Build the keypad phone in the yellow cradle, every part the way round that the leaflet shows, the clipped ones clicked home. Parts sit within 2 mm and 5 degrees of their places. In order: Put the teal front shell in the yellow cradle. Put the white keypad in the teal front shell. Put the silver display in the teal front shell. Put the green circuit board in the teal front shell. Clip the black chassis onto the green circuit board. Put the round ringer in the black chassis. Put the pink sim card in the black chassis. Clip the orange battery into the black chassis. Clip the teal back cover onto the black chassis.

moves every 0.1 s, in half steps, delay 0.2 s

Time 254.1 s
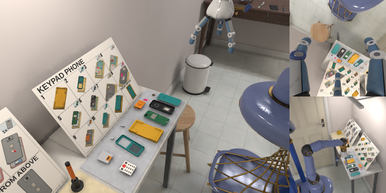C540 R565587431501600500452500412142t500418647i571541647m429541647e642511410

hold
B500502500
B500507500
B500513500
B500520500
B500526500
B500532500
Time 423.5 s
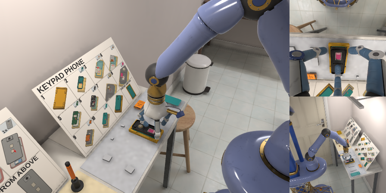C540 R510655384501600500417500445060t500462639i533519640m468519640e560531366

hold
R498494506500498500500
R495490511500496500500
R493488517500494500500
R492486519499492502500
R492486521499492502500
R492488521500494500500
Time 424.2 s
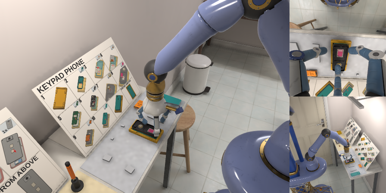C540 R509653387500600499419500441060t500462639i533519640m468519640e562531368

R492492519498494499500
R493494517500494500500
R497496512500496500500
hold
hold
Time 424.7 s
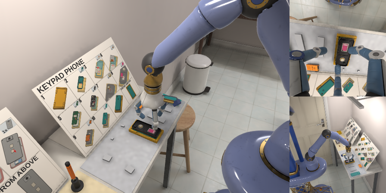C540 R507650392501600499423500437060t500462639i533519640m468519640e562532370

Rm499500500
Rt500494504i505503504m494503503
Rt500480508i514508507m482510507
Rt500468508i529517508m473516508
Rt500468503i530517503m473516504
Ri519511500m478512499
Rt500490499i511507498m488507498
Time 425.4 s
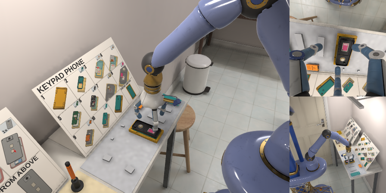C540 R507650392500600499423500437111t500435648i555531649m445532648e562532370

Rt500494499i505503499
Rt500495499
hold
R499500502t500510500i496498500m504498500
R498500508500498500500t500514500i491495500m509495500
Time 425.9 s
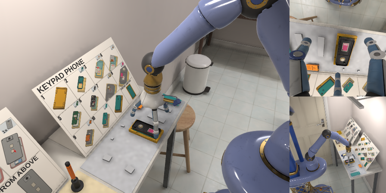C540 R507650392500600499423500437142t500417647i571541647m429541647e562532370

R496498513500496500500t500512500i490494500m510494500
R495496517500496500500t500508499i491495499m509494499
R495498517500496500500t500506500i491495500m509494500
R495498517500494500500t500505500i491494500m510494500
R494498519500494500500t500505500i490494500m511494500
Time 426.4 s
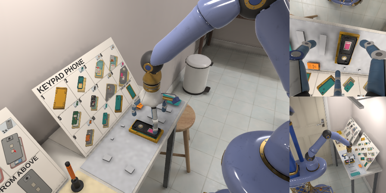C540 R506650395501600499424500435118t500433647i558534647m442534647e562533372

R494498521500494500500t500506500i490494500m510495500
R494500521500494500500t500507500i490494500m510494500
R494500521502494501500t500508500i490494500m510494500
R494498521502494501500t500508500i490494500m510494500
R494498521500494500500t500508500i490494500m510494500
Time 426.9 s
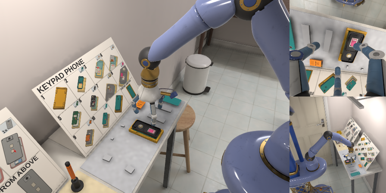C540 R505650400501600499428500430089t500443647i544525647m457525647e561535375

R491500522500494500500t500508500i489494500m511494500
R491502522499494502500t500511500i495497500m505498500
R491502522499494502500t500512500i495497500m505498500
R493500525500494500500t500512500
R493500525500492500500t500503499i492496498m508495498
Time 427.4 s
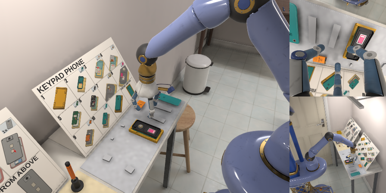C540 R503650406501600499432499427061t500455647i531518647m470518647e561537378

R493500525502492501500t500501500i499500500m501499500
R493502525502494501500t500502499i498499499m502499499
R493502523500494500500t500510498i492496497m507496497
R493502523500494500500t500503500i502501500m498501500
R493504523500494500500t500500501
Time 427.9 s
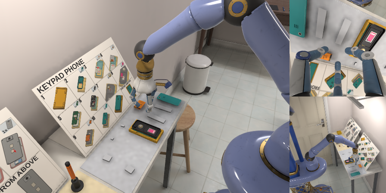C540 R500650413501600499438500422047t500466646i526515646m474515646e559542383

R493504523500494500500
R493506523502492501500m497501501
R491506522502492501500
R492506521500494500500
R494506521499494502500
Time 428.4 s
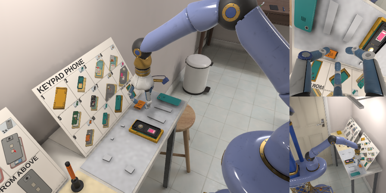C540 R498652419501600499443500418048t500468646i528516646m472516646e558546386

R494506521499494502500
R494508519500494500500
R494512515502496501500
R494514513502496501500
R494512513500494500500
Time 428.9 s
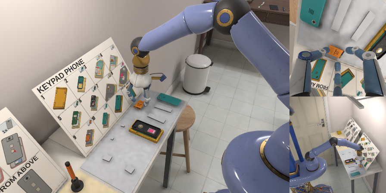C540 R497654425501600499448499415049t500468647i528516646m472516646e557551390

R495514511500494500500
R496514505
R498512501502498501500
R500506500500498500500
R500502500
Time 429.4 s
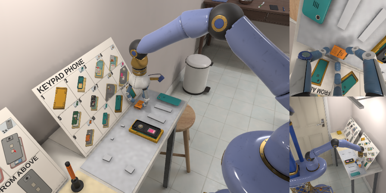C540 R495657427501600499451500413049t500468647i528516646m472516646e555555391

hold
hold
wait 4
R500502500
R499506498
R499508498502500501500
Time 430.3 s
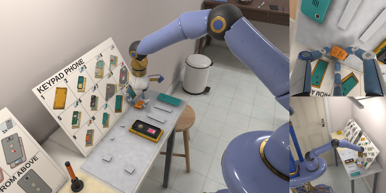C540 R495658428501600499452499412049t500468647i528516646m472516646e555555392

R500508500
R500508500
R500508500500498500500
R500508500
R500506500
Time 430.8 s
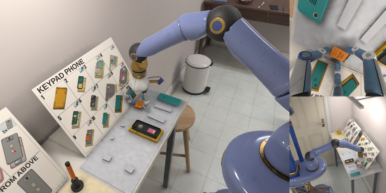C540 R495660427501600500452500412049t500468647i528516646m472516646e555556392

hold
hold
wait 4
R502502499
hold
hold
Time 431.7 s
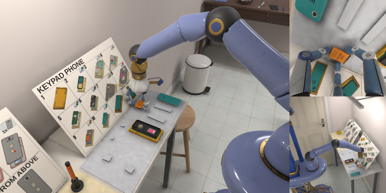C540 R495662427501600500453500412049t500468647i528516646m472516646e554557392

hold
Rt500505500i497498500m504498500
hold
Rt500505500i496498500m504498500
Rt500504500i497498500m504498500
Ri497498500
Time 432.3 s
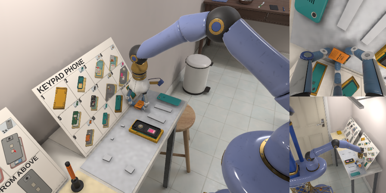C540 R495662427501600500453500412042t500472647i526515646m475514646e554557392

Rt500501499i499499499m502499499
Rt500504498i495497498m505497498
hold
Rt500504499m505497498
hold
hold
